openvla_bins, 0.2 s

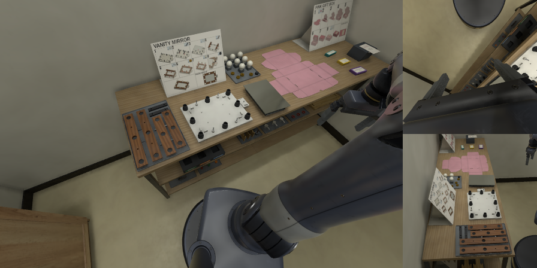R 463 -33 520, 0 53 85, -98 -17 10, 110. Base. Camera 1515, 0 -53 -85

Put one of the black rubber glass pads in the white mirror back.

129 128 129 128 128 128 255 151 120 141
